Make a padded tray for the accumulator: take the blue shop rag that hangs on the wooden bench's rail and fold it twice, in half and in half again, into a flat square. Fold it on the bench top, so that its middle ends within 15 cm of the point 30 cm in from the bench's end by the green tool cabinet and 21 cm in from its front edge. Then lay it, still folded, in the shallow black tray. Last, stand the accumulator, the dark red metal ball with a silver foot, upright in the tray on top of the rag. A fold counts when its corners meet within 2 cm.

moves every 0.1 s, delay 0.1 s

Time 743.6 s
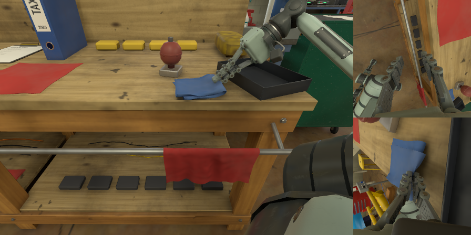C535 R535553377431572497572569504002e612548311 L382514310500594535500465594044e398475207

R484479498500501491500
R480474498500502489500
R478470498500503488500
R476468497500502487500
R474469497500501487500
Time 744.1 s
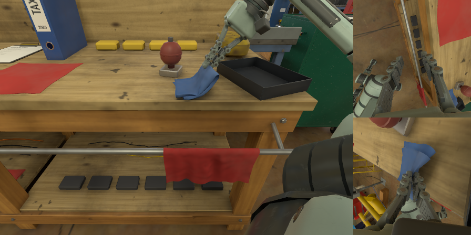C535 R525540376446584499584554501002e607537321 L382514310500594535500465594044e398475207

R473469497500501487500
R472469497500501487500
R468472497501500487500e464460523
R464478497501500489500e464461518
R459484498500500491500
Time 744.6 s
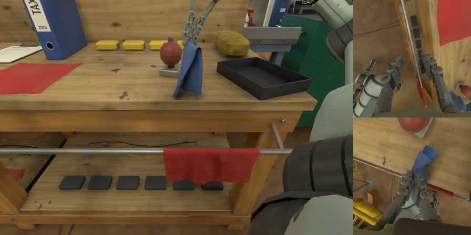C535 R509523374469595500595531501002e589516336 L382514310500594535500465594044e398475207

R453491498500500493500
R449496499501500495500
R448498500501500497500
R449500501500500497500
R450500501500500498500
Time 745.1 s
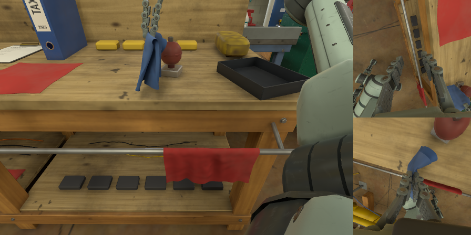C535 R485519373480598500598520501002e566500344 L382514310500594535500465594044e398475207

R452500503501500499500e458484502
R454501504e459486500
R455502505e459491500
R456502506e460493498
R458502507e460496497
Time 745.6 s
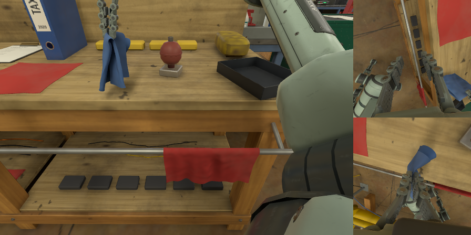C535 R458520374484599499599516500002e541492345 L382514310500594535500465594044e398475207

R463504506e464499496
R476507505501500503500
R490510504501500505500
R507515503500500507500
R519519501500500509500
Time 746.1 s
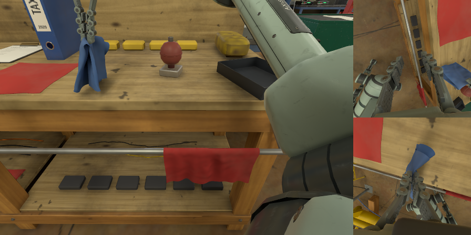C535 R442524377479598500598521501002e528492344 L382514310500594535500465594044e398475207

R527521501499500510500
R529521500499500511500
R530521500499500512500
R530521499499500512500
R531520499499499512500
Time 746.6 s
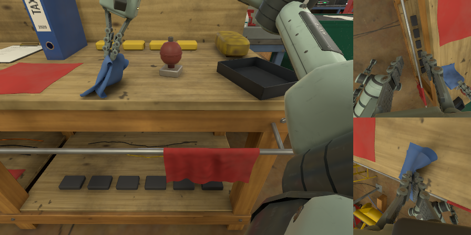C535 R457535377459591501591541500002e555505348 L382514310500594535500465594044e398475207

R532519500500499512500
R535516500500500511500
R537514500499500509500
R538510500499500508500
R540508500499500506500
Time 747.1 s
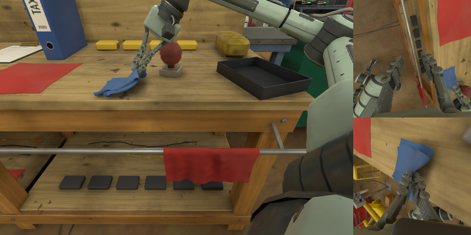C535 R476545377441581500581559500002e583520341 L382514310500594535500465594044e398475207

R542506499500499504500
R543504499500499502500
R544503500499500502500
R544503500
R544504499500500501500e521515476
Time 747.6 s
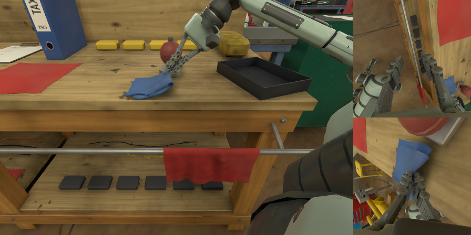C535 R500547377435576500576565500002e601529328 L382514310500594535500465594044e398475207

R542504500500500502500e518516478
R540505500500499503500e516517478
R538507500499499503500
R535509500499500504500
R532510500500500504500
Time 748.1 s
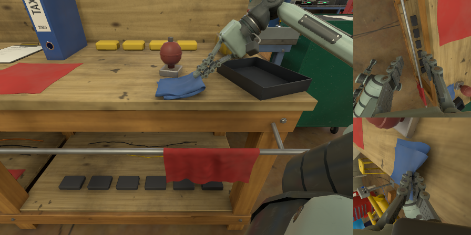C535 R522550377431573500573569500002e611538315 L382514310500594535500465594044e398475207

R528510500500500504500
R523509500500500504500
R516506500500500503500
R510504500
R504502500
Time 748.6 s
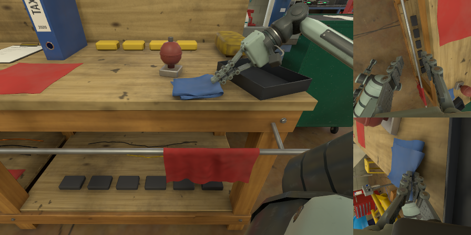C535 R534554377426567500567574500002e616543306 L382514310500594535500465594044e398475207

hold
R500500500
R500500500500500501500
hold
hold
R500500500500500500513
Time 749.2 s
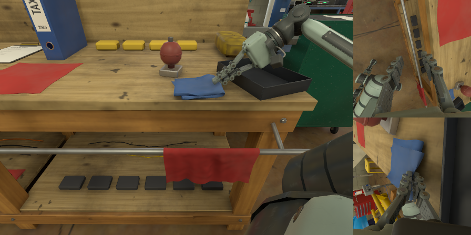C535 R536555377426567500567574500002e617543305 L382514310500594535500465594044e398475207

hold
hold
hold
hold
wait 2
R502499500
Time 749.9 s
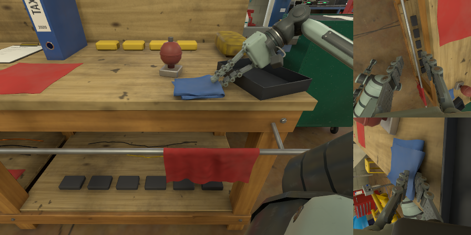C535 R536555377426567500567574500015e617543305 L382514310500594535500465594044e398475207

R505497500
R509493500
R511489501500500499500
R510486501500500496500
R506483500500500492540e494495513
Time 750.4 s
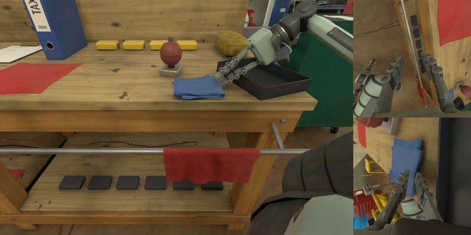C535 R539552377426567500567574500015e617543305 L382514310500594535500465594044e398475207

R501481501500500489500
R496480501500500486500
R491480501500500484500
R488480501500500483500
R483484502500500483500
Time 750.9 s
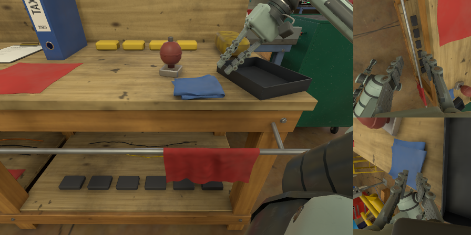C535 R540543377440580500580560500020e611536315 L382514310500594535500465594044e398475207

R478488502500500483500
R472491502500500483500
R467494503500500483500
R465496503500500483500
R465496502500500483500e459475527
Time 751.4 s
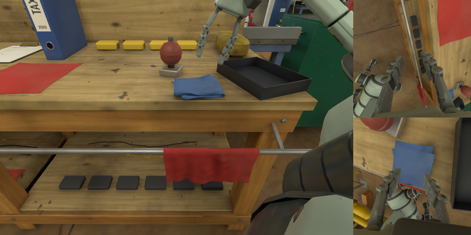C535 R526535378472596500596528500055e596525333 L382514310500594535500465594044e398475207

R468496502500500485500e464469519
R473495502500500488500e471468511
R482497502501500492500e480478506
R490499501501500495500e488487503
R496499500
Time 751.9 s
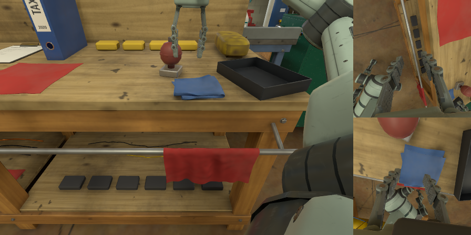C535 R511533379497600499600503500055e577510342 L382514310500594535500465594044e398475207

R499499500
hold
R500500500500500500500
R500500500500500500497
R499501500500498500500
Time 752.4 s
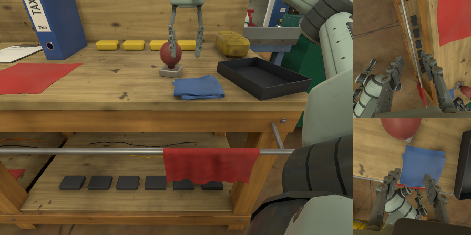C535 R509533379500600500600500500055e576509342 L382515310500594535500465594044e398475207

R499502500500495500500
R498504500500491500500
R497505499500487500500
R497506499500484500500
R497507499500482500500
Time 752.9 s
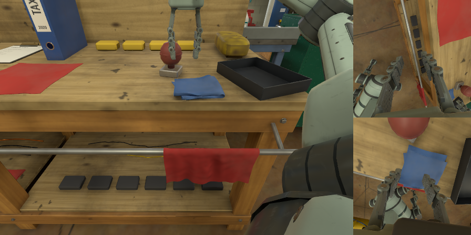C535 R508534379500600500599500514052e576509343 L382515310500594535500465594044e398475207

R496507500500482500500
R496507500500482500500
R496507499500481500500
R496507499500481500500
R496506499500481500500
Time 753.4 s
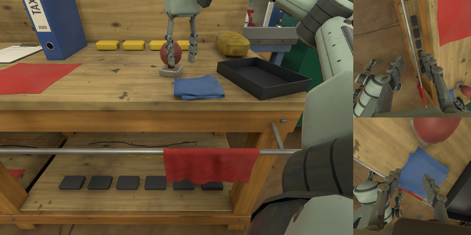C535 R506538379500600500588500547052e576511343 L382515310500594535500465594044e398475207

R496507499500481500500e501499499
R496507499500482500500
R496506499500482500500
R496507500500481500500
R496507500500481500500
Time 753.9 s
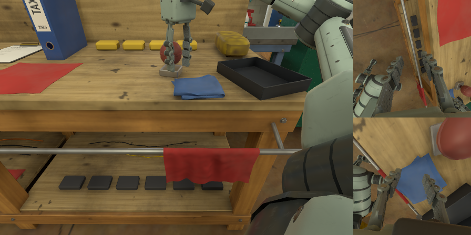C535 R504542378500600500566500575052e575511344 L382514310500594535500465594044e398475207

R496507499500482500500
R497507499500482500500
R497507499500481500500
R496507499500481500500
R496507499500482500500
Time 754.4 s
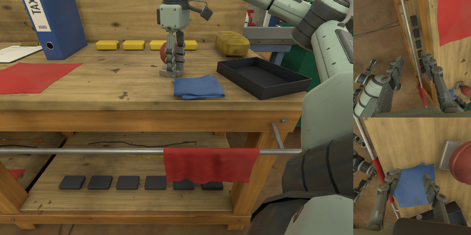C535 R502546378500600500535500594052e575513344 L382514310500594535500465594044e398475207

R496507499500482500500
R496506500500481500500e500500500
R496506500500481500500e499498500
R497506499500484500500
R497506499500486500500
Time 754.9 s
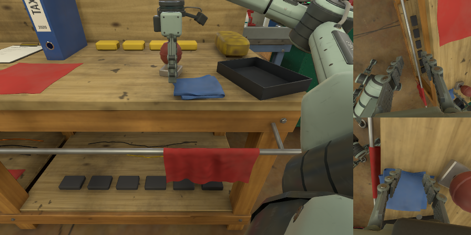C535 R500549378501600500503500600052e574513345 L382514310500594535500465594044e398475207

R498504500500490501500
R499502500500494501500
hold
hold
R500501500
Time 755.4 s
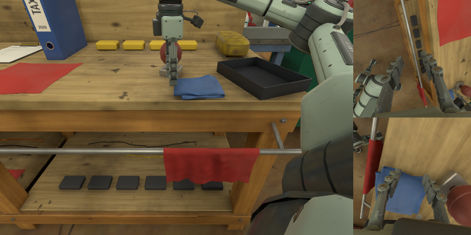C535 R499551377500600500483500598052e574514345 L382514310500594535500465594044e398475207

R500503500
R500506499
R500509499
R500509499
R501508500
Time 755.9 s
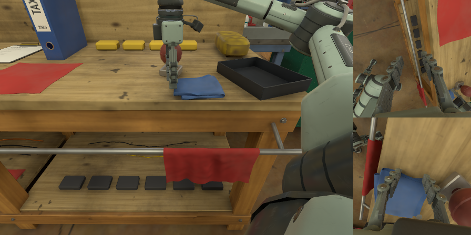C535 R499554377500600500483500598052e574515345 L382514310500594535500465594044e398475207

R501506500
R500504500
R500503500
R500503500500500499504
R500503500500499500500
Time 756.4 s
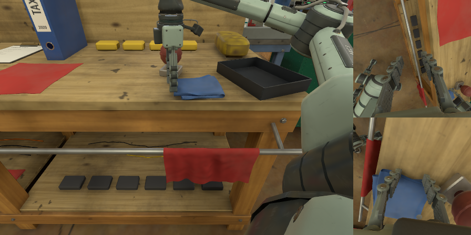C535 R499556377500600500483500598053e575516345 L382514310500594535500465594044e398475207

R500503500500499500508
R500503500500499500500
R500503500500498500507
hold
R500502501500499500504
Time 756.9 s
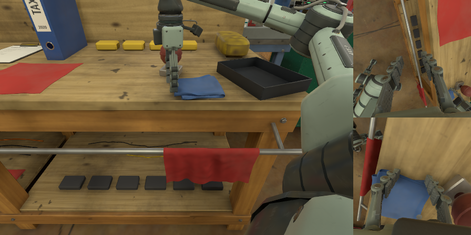C535 R499557377500600500480500598065e575516345 L382514310500594535500465594044e398475207

R500502501500499500500
R500502500500498500504
R500503500
hold
R500502500500499500500
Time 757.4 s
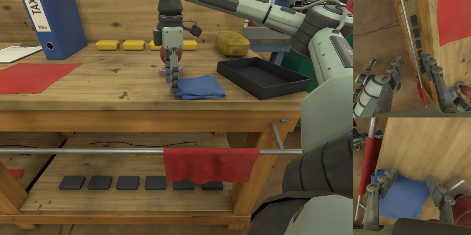C535 R499557377500600500478500598073e575516345 L382514310500594535500465594044e398475207

hold
hold
R500501500504500501500
R501499499507500502500
R501499498508501502500
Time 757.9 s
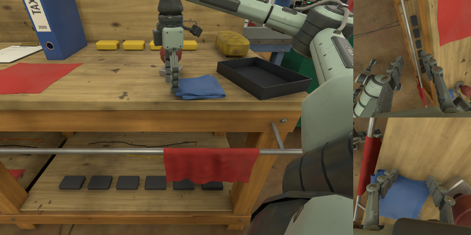C535 R499557377500600503477497597073e575516344 L382514310500594535500465594044e398475207

R502499497507502502500
R502500496505502501500
R503501495502503500500
R503500494500504500500
R503500495500504500500
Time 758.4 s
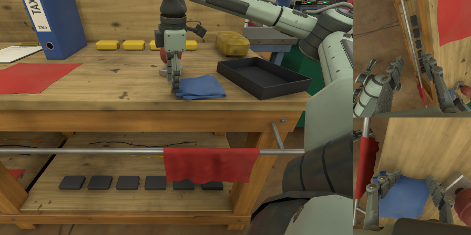C535 R500556374498599512482488598072e580517343 L382514310500594535500465594044e398475207

R502500496500503500500
R502500497500502500500
hold
hold
hold
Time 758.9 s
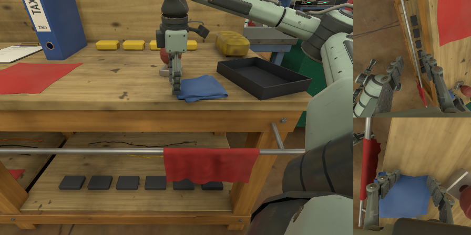C535 R501556373499599512486488598072e581518342 L382514310500594535500465594044e398475207

R500498499
R500494498500500500462
R500488495
R501485490499499500500
R503486482496497499500
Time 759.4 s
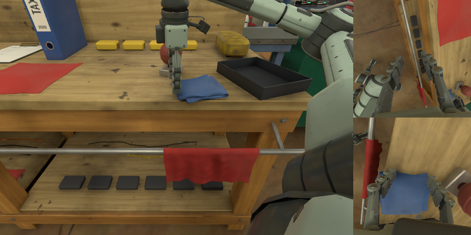C535 R501552371499599512486488598074e580517342 L382514310500594535500465594044e398475207

R505490476494495499500
R506496473494494499500e506497496
R506502473494495499500
R504507480495496499500
R502512488496498499500
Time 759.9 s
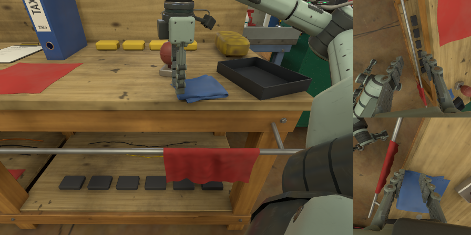C535 R504550358499600502477497597036e583516341 L382514310500594535500465594044e398475207

R501514495
R500513498
R500509500
R500506501500499500491
R500503502
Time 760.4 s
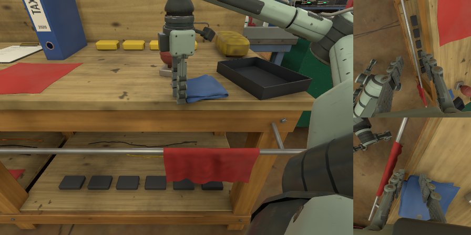C535 R504556356500600500476500597036e584518340 L382514310500594535500465594044e398475207

R499502504500500500482
R499502505
R499502505500500500473
R499502504
R499502504499500500491
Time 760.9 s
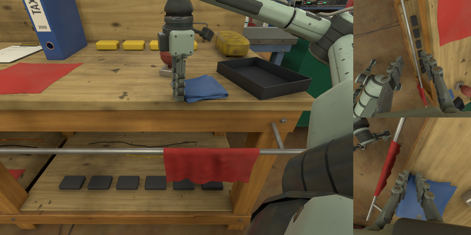C535 R504556358500600500475500597010e584518340 L382514310500594535500465594044e398475207

R499501505500500500495
R499501505
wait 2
R500500500
R500499500
R500497500
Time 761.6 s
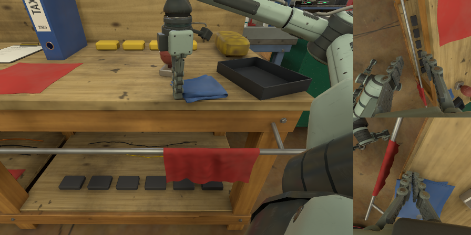C535 R503556360500600500475500597002e583518341 L382514310500594535500465594044e398475207

R500495500
R500491500502500501500
R501487500505499501500
R503484499508497502500
R503482498510497503500
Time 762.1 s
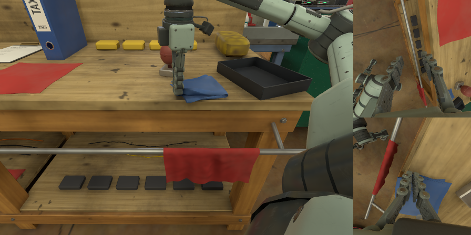C535 R504552360499600504475496597002e583517340 L382514310500594535500465594044e398475207

R503482498511497503500
R503485498510497502500
R503489499507498502500
R502494499504499501500
hold
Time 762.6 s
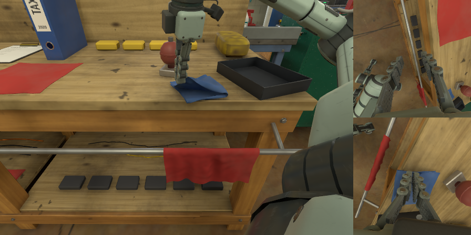C535 R505544359493597522470477593002e587518338 L382514310500594535500465594044e398475207

hold
hold
hold
R500500499502499501500
R501501497504499501500
R502503494506499502500
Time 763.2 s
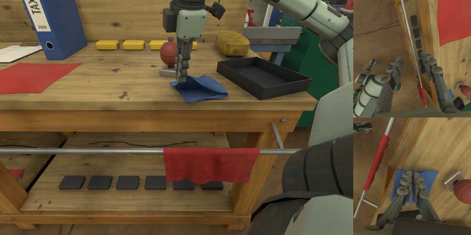C535 R505543358492597524470475592002e588518338 L382514310500594535500465594044e398475207

R502506493509499503500
R503509492511499504500
R504510491512498505500
R504511492511498504500
R503512494510499503500
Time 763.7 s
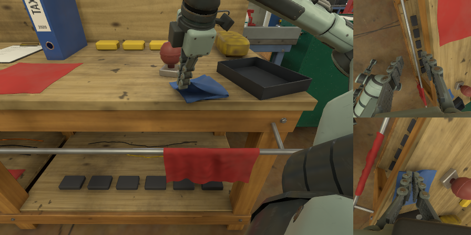C535 R507547354485590541470457585002e595523333 L382514310500594535500465594044e398475207

R502511496508500503500
R502509497506500503500
R501506498504499502500
R500504499
R500502500501500500500
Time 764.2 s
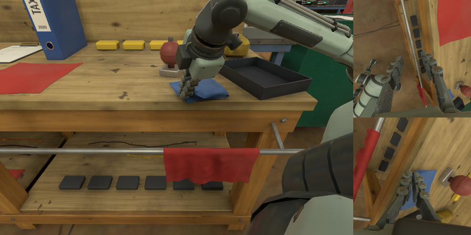C535 R508552352481583553472444578002e601529329 L382514310500594535500465594044e398475207

hold
hold
R500499500500500500521
R500499501
R499498502
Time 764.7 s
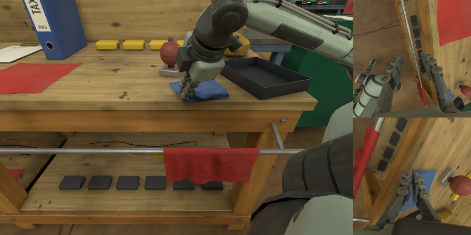C535 R508552352480582554471443577002e601529328 L382514310500594535500465594044e398475207

R499498503
hold
hold
R500499499
R501497498
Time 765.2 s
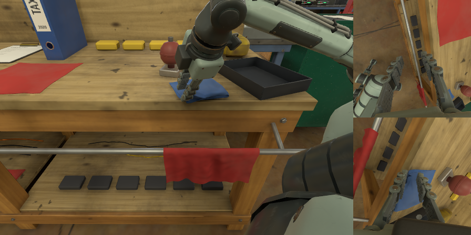C535 R508552353480582554472443577023e600528329 L382514310500594535500465594044e398475207

R502493496
R502491494
R501489495498500499500
R500487498496500498500
R498488504492500497500
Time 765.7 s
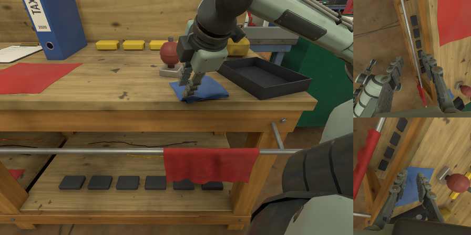C535 R509548351480583553471444577023e599527330 L382514310500594535500465594044e398475207

R496489510489500496500
R494490514486500495500
R493490516485501494500
R493491516486500495500e481481511
R494492514488500496500e484485509
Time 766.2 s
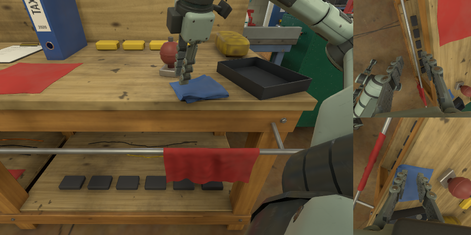C535 R506541357489595530467468589023e591520336 L382514310500594535500465594044e398475207

R497493510492500497500e487491507
R498497506496500498500
hold
R500500500500500500500
hold
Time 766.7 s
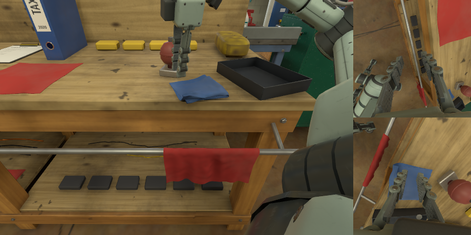C535 R504539361493598520466479592023e585515339 L382514310500594535500465594044e398475207

hold
R499503501499502500510
R498506503497504499500
R497512506495506499500
R496518508494509498500
R496521508493511498500
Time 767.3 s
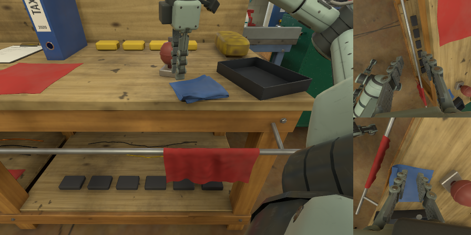C535 R504541362495598517470482594023e584516340 L382514310500594535500465594044e398475207

R496522508493510499500
R498520506496507499500
R499518503498504499500
R499514501
R500511500
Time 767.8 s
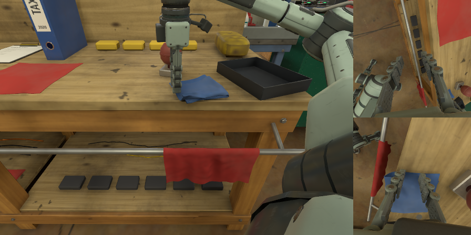C535 R502553366500600506485494599033e581517342 L382514310500594535500465594044e398475207

R500508500
R500504500
R500504500
hold
hold
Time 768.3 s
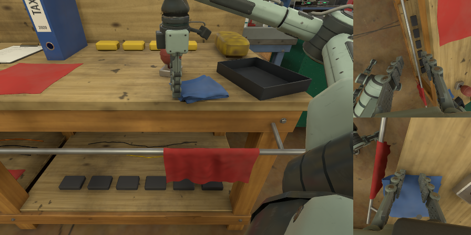C535 R502556366500600506486494599033e581518342 L382514310500594535500465594044e398475207

R500500501
R500497500
R499497497499500500500
R499499495
R500503497
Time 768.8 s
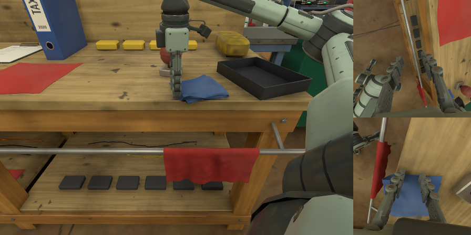C535 R502555365500600505486495599033e581518342 L382514310500594535500465594044e398475207

R500506499
R500505500
R500504500499500500506
R500504502
R499504503499500500512
